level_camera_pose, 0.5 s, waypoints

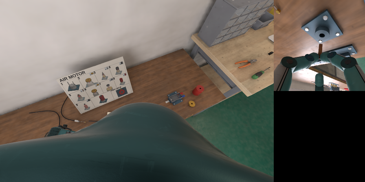R -471 776 -21, -20 84 -50, 77 -18 -62, 28, tips 0 -10 152, 9 5 153, -39 23 153. Base. Camera 840, 0 90 44, 100 0 0
R382694245480584450577482438028t500500500i500500500m500500500 B500500500

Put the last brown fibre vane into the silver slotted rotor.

R384694249480585450577482438028i500499500
